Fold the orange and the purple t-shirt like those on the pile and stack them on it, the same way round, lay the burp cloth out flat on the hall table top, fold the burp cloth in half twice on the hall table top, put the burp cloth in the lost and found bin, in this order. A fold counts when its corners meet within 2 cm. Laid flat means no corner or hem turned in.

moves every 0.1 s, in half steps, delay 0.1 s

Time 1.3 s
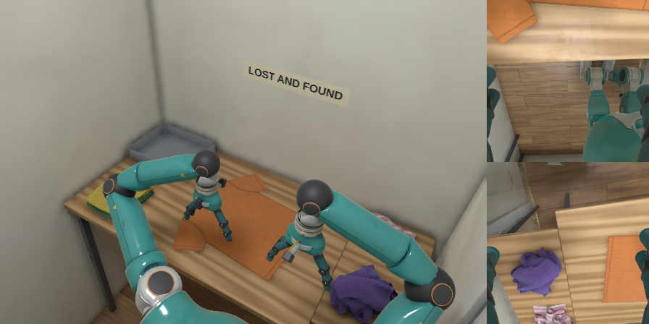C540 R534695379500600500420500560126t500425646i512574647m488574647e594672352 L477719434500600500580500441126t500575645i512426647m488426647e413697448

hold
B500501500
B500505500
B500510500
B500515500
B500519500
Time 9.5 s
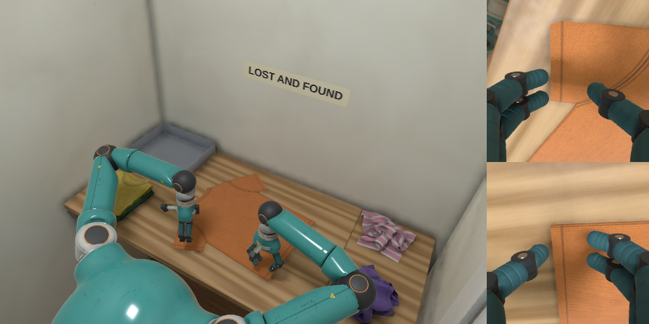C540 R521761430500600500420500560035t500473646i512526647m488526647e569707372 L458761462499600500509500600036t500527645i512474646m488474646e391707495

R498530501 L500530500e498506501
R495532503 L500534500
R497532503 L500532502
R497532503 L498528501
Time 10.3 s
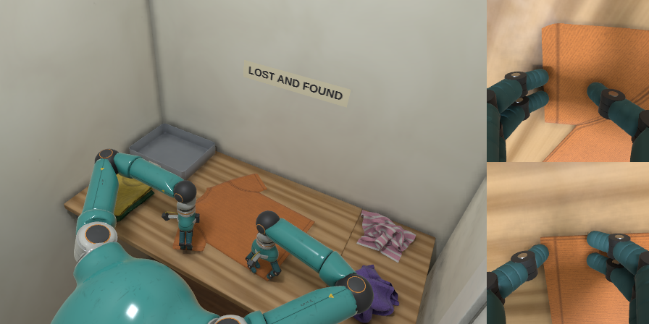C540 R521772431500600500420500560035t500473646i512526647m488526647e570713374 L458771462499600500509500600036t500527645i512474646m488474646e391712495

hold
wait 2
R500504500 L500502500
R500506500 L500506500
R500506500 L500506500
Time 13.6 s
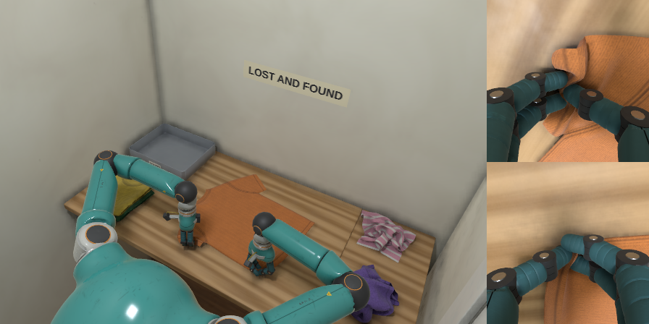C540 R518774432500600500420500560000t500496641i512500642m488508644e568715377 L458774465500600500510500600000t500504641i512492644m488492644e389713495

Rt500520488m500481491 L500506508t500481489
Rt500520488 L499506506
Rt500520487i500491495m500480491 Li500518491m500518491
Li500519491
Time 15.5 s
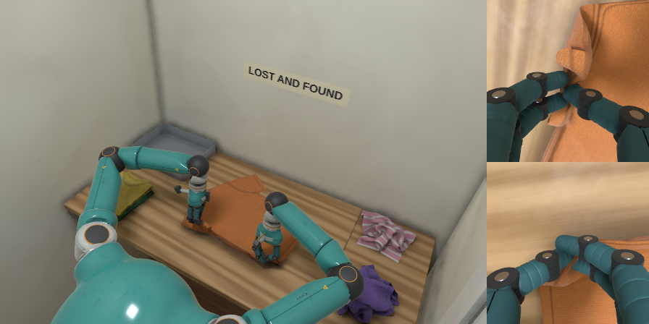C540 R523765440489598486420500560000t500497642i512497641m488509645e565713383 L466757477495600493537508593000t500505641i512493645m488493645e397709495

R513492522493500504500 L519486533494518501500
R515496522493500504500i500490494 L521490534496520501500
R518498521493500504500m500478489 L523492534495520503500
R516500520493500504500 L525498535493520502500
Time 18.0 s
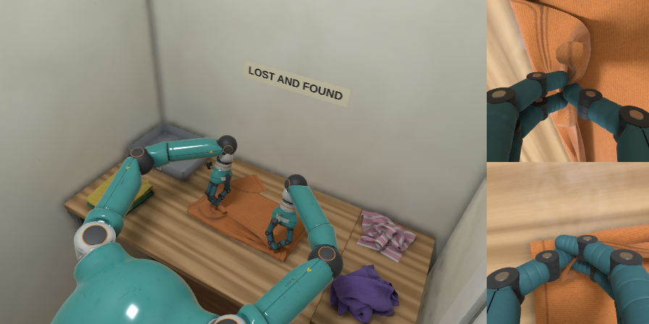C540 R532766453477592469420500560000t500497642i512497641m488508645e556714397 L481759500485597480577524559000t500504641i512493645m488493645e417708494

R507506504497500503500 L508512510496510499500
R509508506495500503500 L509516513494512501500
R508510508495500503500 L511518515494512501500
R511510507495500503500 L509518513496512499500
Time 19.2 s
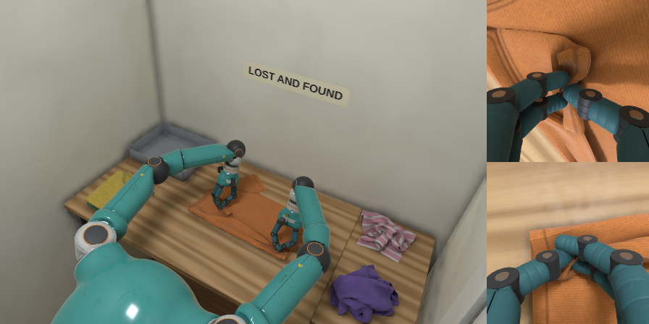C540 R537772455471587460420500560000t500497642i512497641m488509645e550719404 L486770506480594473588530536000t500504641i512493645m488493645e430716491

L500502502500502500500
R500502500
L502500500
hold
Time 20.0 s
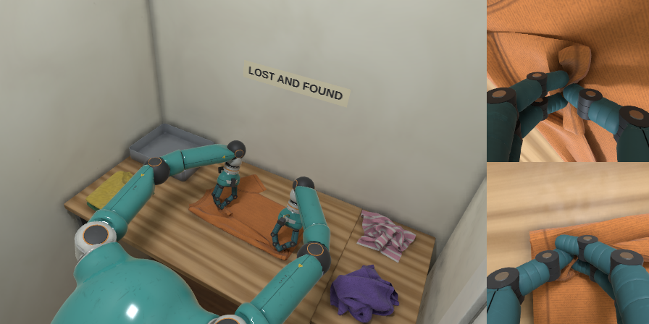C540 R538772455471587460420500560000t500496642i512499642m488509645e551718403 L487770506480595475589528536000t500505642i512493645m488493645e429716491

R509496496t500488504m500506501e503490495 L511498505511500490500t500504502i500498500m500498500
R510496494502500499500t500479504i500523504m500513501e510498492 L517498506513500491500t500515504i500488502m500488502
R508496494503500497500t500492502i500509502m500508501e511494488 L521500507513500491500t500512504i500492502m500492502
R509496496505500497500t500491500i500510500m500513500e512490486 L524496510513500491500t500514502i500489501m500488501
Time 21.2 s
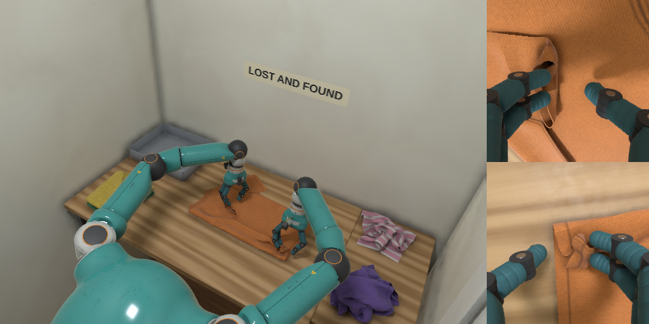C540 R542765452484596477420501560040t500471646i512528647m488528646e560710391 L497766511497600496590505543032t500525646i512476647m488476647e427712491

R498468491512500493500 L500474500502496499500i500499500m500499500
R500472492510500492500 L501472502502496499500
R500476492510500494500 L503472503502498499500t500501500i500499500m500499500
R498474491510500494500 L501472502502498499500
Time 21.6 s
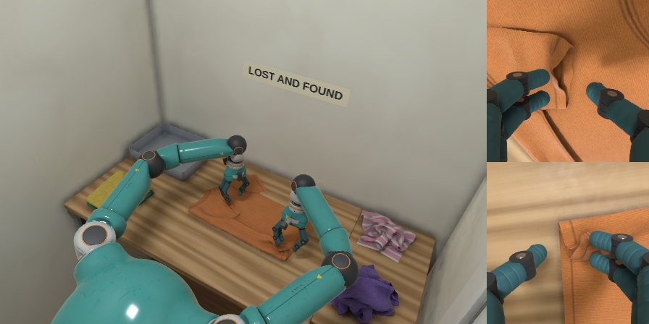C540 R542759450489598485420500560040t500471646i512528647m488528646e563706386 L497760511498600498589502546034t500526646i512475647m488475647e427709491

R496472493508500494500 L499472498502498499500
R497474495507500496500 L499474498502496499500
R497478495507500496500 L500478498
R499484496e500480492 L500484498
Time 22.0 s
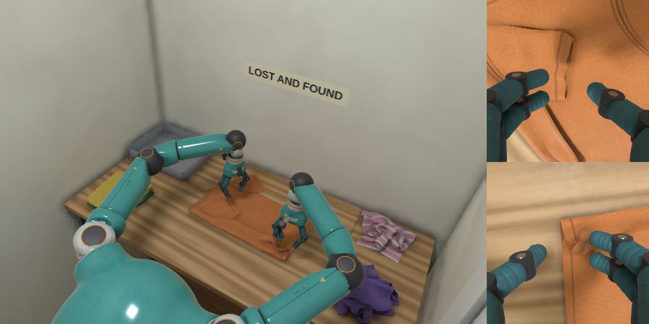C540 R542753449494599491420500560040t500471646i512528647m488528646e564703382 L497754511500600500588501548035t500527646i512475647m488475647e426706491

R497488497502500499500e499486496 L500488500502500500500
hold
L500498500
hold
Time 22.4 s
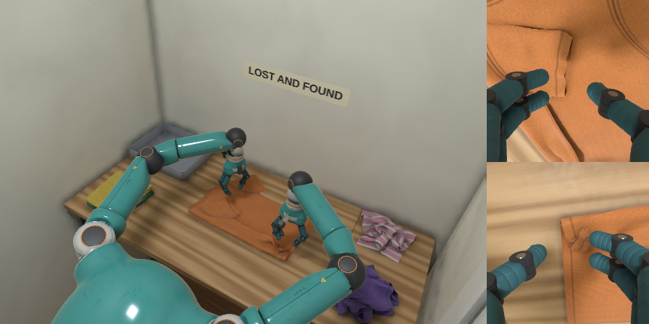C540 R541752449494600492420500560040t500471646i512528647m488528646e564701381 L497753511499600500588500548035t500527646i512475647m488475647e426705491

R500500500
hold
R500500500500494500500
R500500500500488500500
R500500500500482500500
R500500502502478500500t500499500i500501500
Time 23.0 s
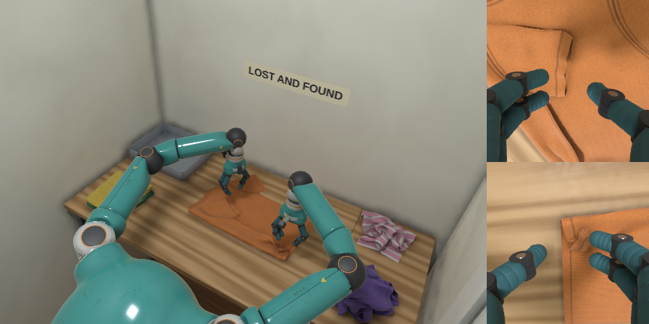C540 R541751449495600492416500555040t500471646i512528647m488528646e564701382 L497753511499600500588500548035t500527646i512475647m488475647e426705491

R498502501502472500500
R498502501502468499500
R500502502502466499500
R500504502502466500500m500501500
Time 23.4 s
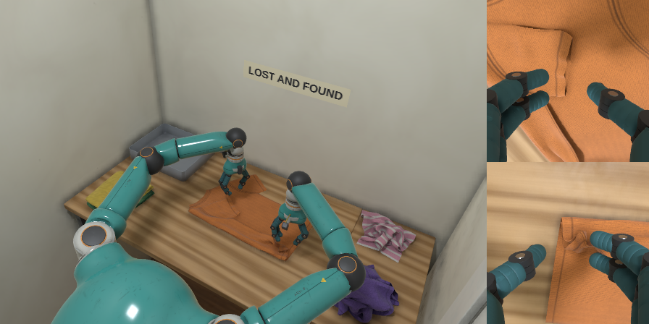C540 R541752449497600493406500535041t500470646i512529647m488528646e564702382 L497753511499600500588500548035t500527646i512475647m488475647e426705491

R499504504502466500500
R497504503502466500500
R498504501502466500500e500500500
R500506502502466500500t500499500i500501500m500501500
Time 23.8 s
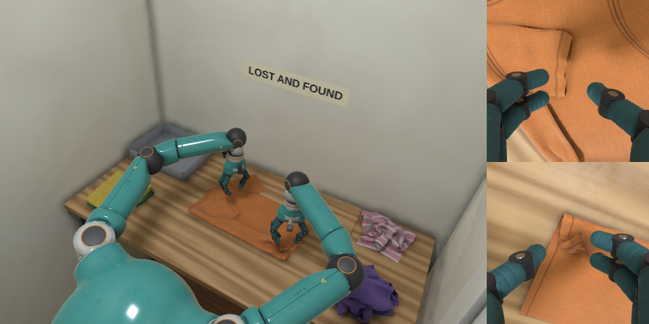C540 R541753450498600494400499509041t500470646i512529647m488529646e564703382 L497753511499600500588500548035t500527646i512475647m488475647e426705491

R500506502502468500500
R500508502502468500500
R499506504502466500500
R499508504502466500500
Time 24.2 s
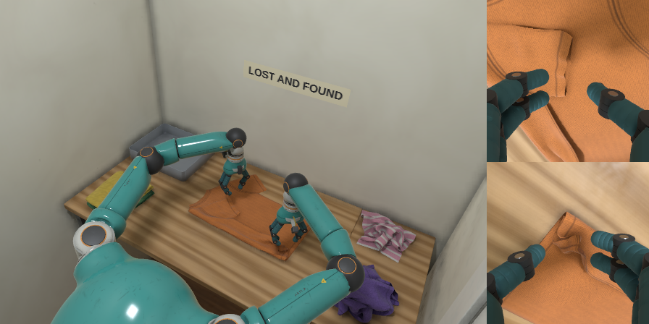C540 R541754450499600495401499484043t500470646i512529647m488529646e564705383 L497753511499600500588500548035t500527646i512475647m488475647e426705491

R499510504502466500500
R497510503502466500500e500502500
R497508503502466500500e500500500
R499508504502466500500t500499500i500501500m500501500e500500500
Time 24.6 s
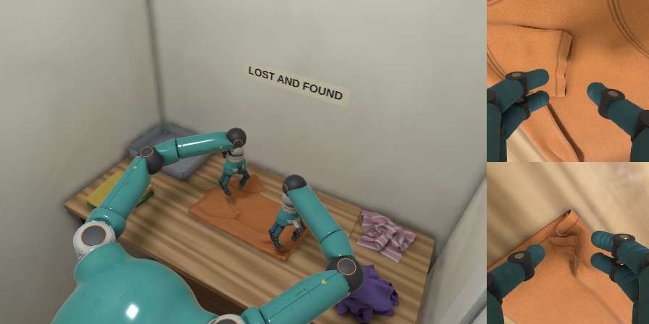C540 R540756451500600496409499459043t500470646i512529647m488529646e564706383 L497753511499600500588500548035t500527646i512475647m488475647e426705491

R499512504502466500500e502508499
R500514502502466500500e502510499
R500514502502466500500
R499512504502468500500t500499500i500501500m500501500
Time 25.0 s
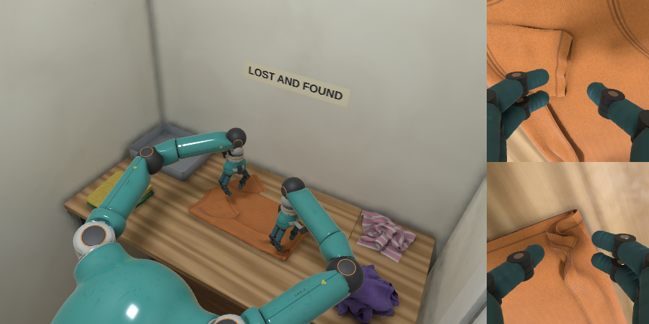C540 R540759452501600498423499437044t500469646i512530647m488530646e565707383 L497753511499600500588500548035t500527646i512475647m488475647e426705491

R499512504504466501500
R499516504502468500500
R499526504502482500500
R497536503500494500500
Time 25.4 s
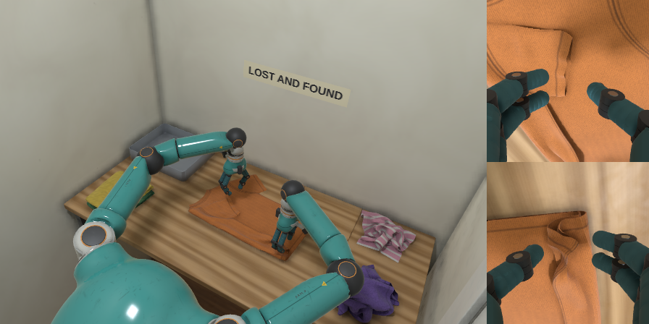C540 R540762453501600500440500420046t500468646i512531647m488531646e565710383 L497753511499600500588500548035t500527646i512475647m488475647e426705491

R499538504
R501534504
R504526501
R502518500
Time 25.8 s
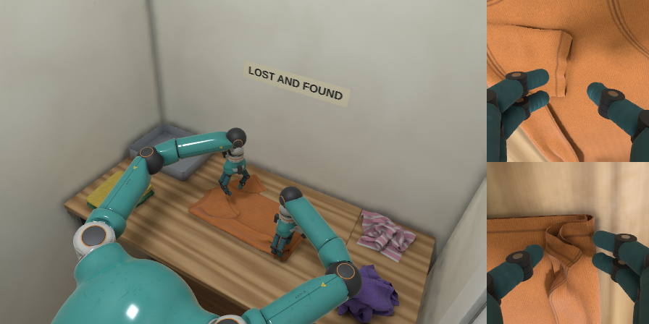C540 R540769453501600499441500420046t500468646i512531647m488531646e565713384 L497753511499600500588500548035t500527646i512475647m488475647e426705491

hold
hold
hold
hold
R501496502t500503499i500498500m500498500
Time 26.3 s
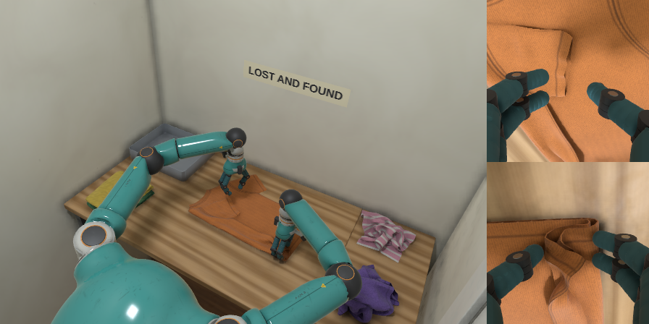C540 R540771453501600499441500420046t500468646i512531647m488531646e565714384 L497753511499600500588500548035t500527646i512475647m488475647e426705491

R501492502t500511498i500492499m500493499
R501492502t500505500i500495500m500495500
R501494502t500504500i500495500m500496500
R501496504t500503501i500496501m500496501
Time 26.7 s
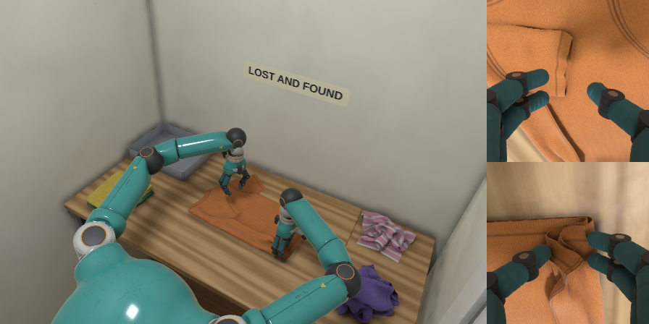C540 R541770454501600499440500420034t500475645i512525646m488526646e565714384 L497753511499600500588500548035t500527646i512475647m488475647e426705491

R501498504t500504500i500492500m500492500
Rt500504500i500495500m500495500
R501498502t500505500i500494500m500492500
R503498505t500505500i500495500m500495500
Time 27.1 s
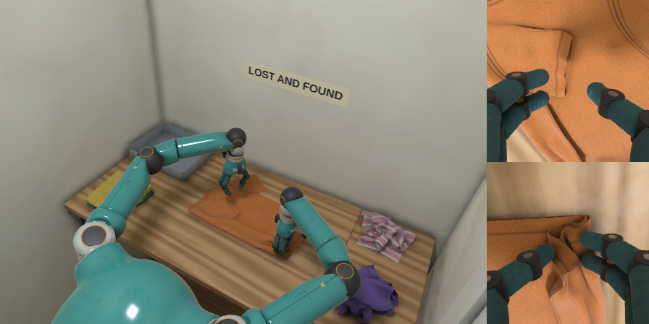C540 R541769455501600499441500420022t500480645i512519647m488519647e565714384 L497753511499600500588500548035t500527646i512475647m488475647e426705491

Rt500505500i500495500m500495500
R503500503t500505500i500494500m500495500e500494498
R503500503t500505500i500495500m500495500e500494498
Rt500505500i500494500m500495500e500498498
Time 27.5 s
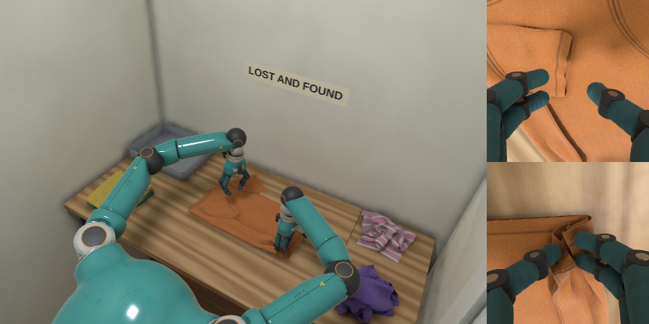C540 R542770455501600500440500420010t500486645i512512647m488513647e565713385 L497753511499600500588501548035t500527646i512475647m488475647e426706491

Rt500505500i500494500m500495500
R500500500t500505500i500494500m500495500
Rt500505500i500494500m500495500
Rt500505500i500494500m500494500
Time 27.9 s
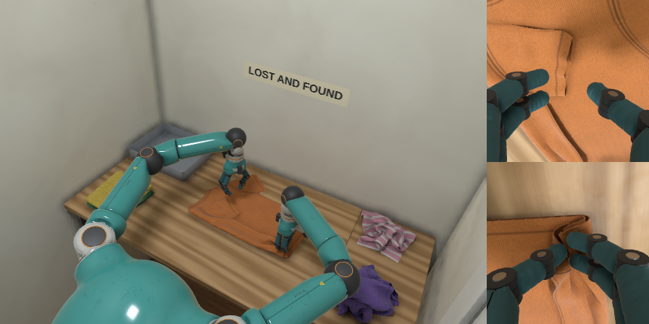C540 R542769455501600500440500420000t500492645i512506647m488507647e565713385 L497753511499600500588500548035t500527646i512475647m488475647e426705491

Rt500505500i500494500m500494500
Rt500505499m500493499
Rt500508497i500493497m500492497
Rt500520489i500484491m500483491
R499496498t500530480i500477485m500475485
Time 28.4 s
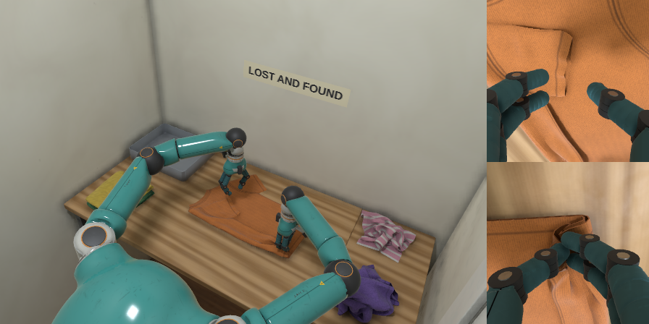C540 R542769455501600500440500420000t500493646i512501647m488505648e565713385 L497753511499600500588500548035t500527646i512475647m488475647e426705491

R497490495t500531478i500476485m500474484
R496486491t500527481m500478487
R493484488t500521485i500480488m500486492
R491482486i500483490
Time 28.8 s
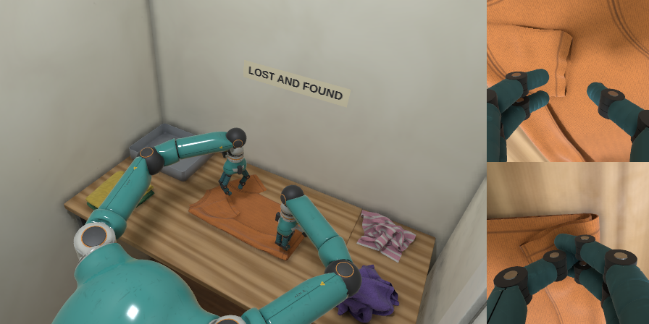C540 R541767454501600500441500420000t500504641i512494643m488494642e565712384 L497753511499600500588500548035t500527646i512475647m488475647e426705491

R492480484i500484490
R493482480t500490504i500510503m500510504
R491484479
R491486479m500508503
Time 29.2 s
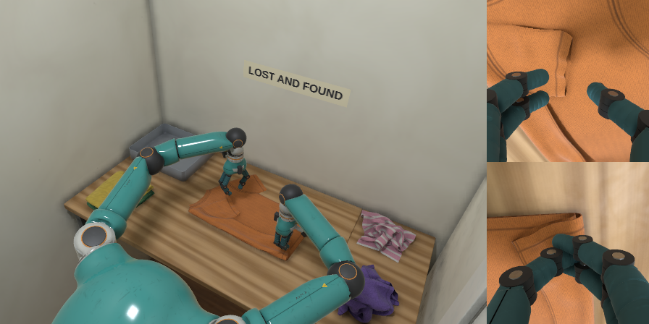C540 R539763451501600500441500420000t500504641i512496644m488496644e566710381 L497753511499600500588500548035t500527646i512475647m488475647e426705491

R491486479
R491490479
R489494477
R488500474
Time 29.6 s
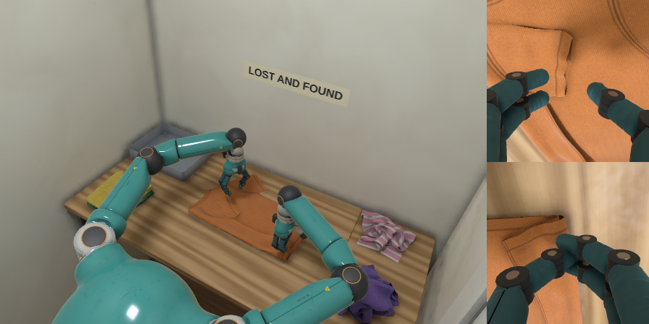C540 R537760445501600500441500420000t500503642i512497644m488497643e568708378 L497753511499600500588500548035t500527646i512475647m488475647e426705491

R488504474
R487508478t500496502i500504502m500504502
R487510485t500497502i500503502m500503502e504496491
R492510490
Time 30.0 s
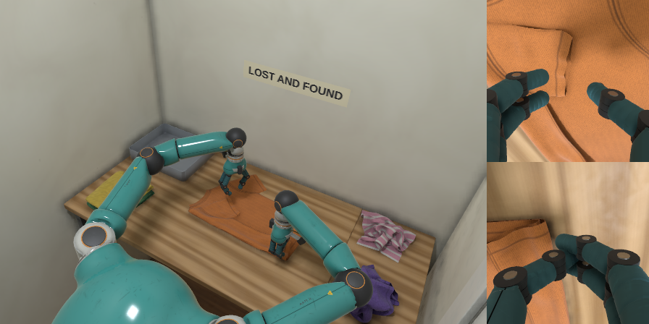C540 R534762440501600500441500420000t500503642i512497644m488497643e569708375 L497753511499600500588500548035t500527646i512475647m488475647e426705491

R496508493t500494503i500505502m500505502
Rt500492504i500507503m500507503
hold
hold
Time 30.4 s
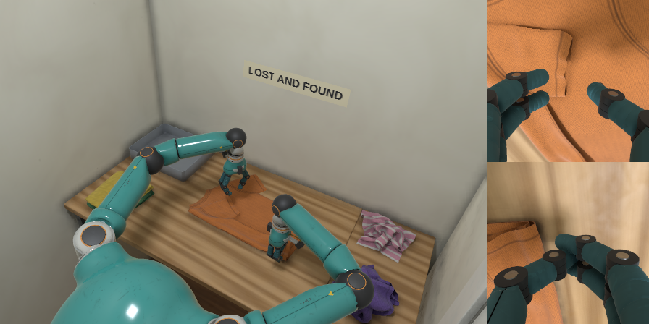C540 R533763439501600500440500420000t500503642i512497644m488497643e569708374 L497753511499600500588500548035t500527646i512475647m488475647e426705491

hold
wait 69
R502500507
R505500514
R508500518t500491504i500508503m500508504
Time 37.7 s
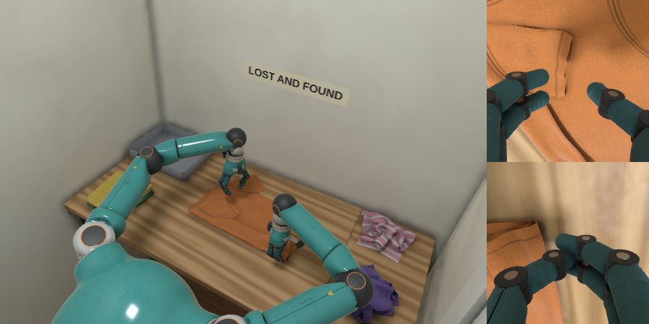C540 R533763440501600499440500420000t500503642i512497644m488497643e569709375 L497753511499600500588500548035t500527646i512475647m488475647e426705491

R511500523t500490503i500509502m500509503
R511502529t500485504i500514503m500513503
R512504534t500489504i500510503m500510503
R514504536t500483505i500515504m500515504
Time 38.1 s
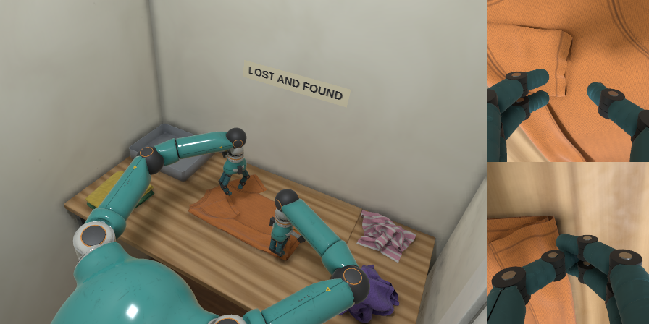C540 R536763447500600499440500420000t500503640i512498643m488498642e567710379 L497753511499600500588500548035t500527646i512475647m488475647e426705491

R514504536t500486505i500512504m500512504
R514504536t500481505i500517504m500517504
R514504534
R511512529t500482506
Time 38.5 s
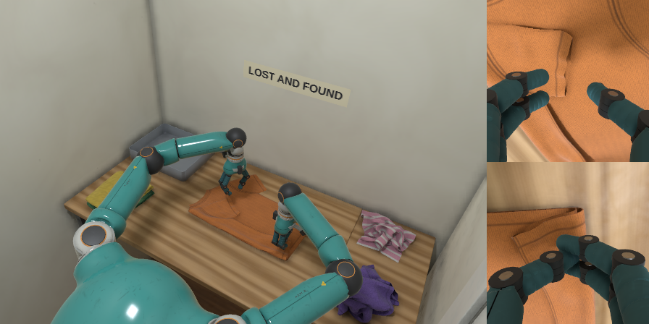C540 R539764454500600499440499420000t500502638i512498641m488499640e564711385 L497753511499600500588500548035t500527646i512475647m488475647e426705491

R508520527m500516506
R506524520i500516506
R505524514
R502520509
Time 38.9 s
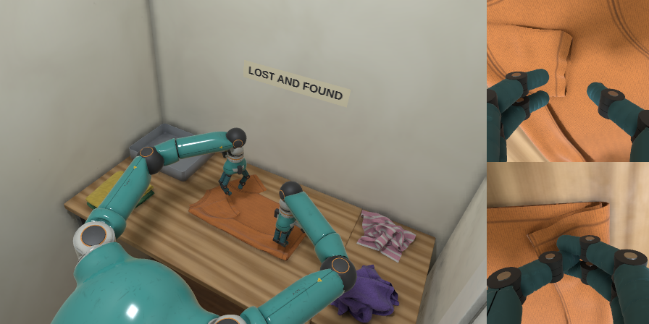C540 R541769459500600499441500420000t500502638i512499641m488499640e563714388 L497753511499600500588500548035t500527646i512475647m488475647e426705491

R501514506
hold
hold
hold
